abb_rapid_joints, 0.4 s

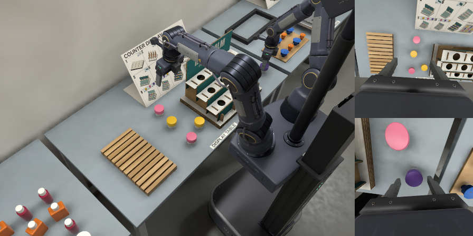R joints 11 32 -10 109 -24 36 -25, 417 -330 65, 0 0 -100, 42 -91 0, 72. L joints 20 4 16 95 -23 69 8, 435 334 327, 20 3 -98, 15 -99 0, 88. Torso joints 582. Base. Camera -310 854 1183, 50 -38 -78, -61 -79 0
T_ROB_R: MoveAbsJ [11.0,31.5,-9.7,108.9,-24.1,35.7,-24.6], vmax, fine, tool0;
T_ROB_R: g_MoveTo 72.0;
T_ROB_L: MoveAbsJ [20.2,3.7,16.2,94.9,-23.0,69.1,8.3], vmax, fine, tool0;
T_ROB_L: g_MoveTo 87.7;
Set_torso [581.9];
Set_base [0.0,0.0,0.0];

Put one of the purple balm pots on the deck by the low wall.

T_ROB_R: MoveAbsJ [11.1,33.9,-10.5,109.1,-24.9,32.7,-23.9], vmax, fine, tool0;
T_ROB_R: g_MoveTo 32.0;
T_ROB_L: MoveAbsJ [20.2,3.7,16.2,95.0,-22.9,69.1,8.3], vmax, fine, tool0;
Set_base [0.0,0.1,0.0];
